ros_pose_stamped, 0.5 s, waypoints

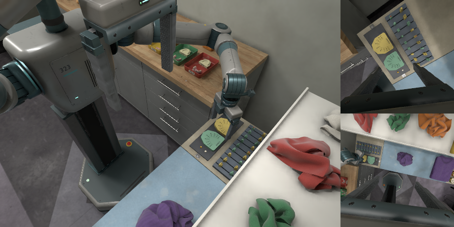R 520 -55 650, 0 0 -100, 0 -100 0, 128. L 569 315 158, 0 0 -100, 89 -47 0, 113. Base. Camera 750 -243 914, -41 48 -77, 76 65 0
right_pose: {position: {x: 0.5202, y: -0.0546, z: 0.6501}, orientation: {x: 1.000, y: 0.000, z: -0.001, w: 0.001}}
right_gripper: {position: 0.1280}
left_pose: {position: {x: 0.5693, y: 0.3153, z: 0.1583}, orientation: {x: -0.856, y: -0.517, z: 0.002, w: 0.001}}
left_gripper: {position: 0.1134}
base: {forward: 0.0000, left: 0.0000, turn_left: 0.000}

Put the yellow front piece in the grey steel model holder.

right_pose: {position: {x: 0.5209, y: -0.0552, z: 0.6498}, orientation: {x: 1.000, y: 0.000, z: -0.001, w: 0.000}}
left_pose: {position: {x: 0.6575, y: 0.2616, z: 0.0623}, orientation: {x: -0.734, y: -0.679, z: 0.002, w: -0.001}}
left_gripper: {position: 0.0276}
base: {forward: -0.0001, left: -0.0001, turn_left: 0.000}
